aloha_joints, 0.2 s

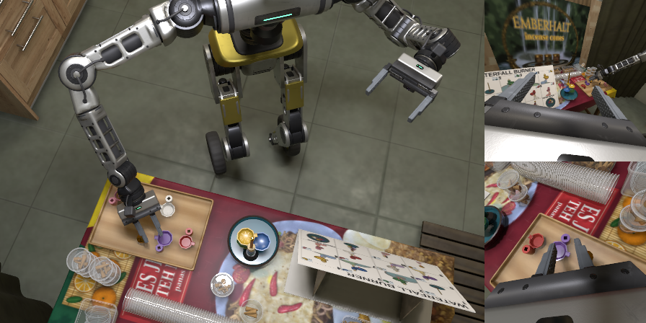R joints 68 79 -112 89 -142 1 49, 470 -457 785, 70 14 -70, 19 -98 0, 34. L joints 6 41 21 130 -78 65 -36, 398 200 1128, 52 -84 -13, -85 -51 -13, 110. Torso joints 413. Camera 821 -287 2070, -36 10 -93, 26 97 0
[0.102, 0.716, 0.367, 2.269, -1.360, 1.131, -0.633, 1.00, 1.180, 1.376, -1.947, 1.545, -2.481, 0.024, 0.850, 0.31, 0.413]

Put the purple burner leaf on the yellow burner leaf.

[0.102, 0.716, 0.367, 2.268, -1.360, 1.131, -0.634, 1.00, 1.111, 1.282, -1.895, 1.436, -2.470, 0.004, 0.857, 0.31, 0.413]
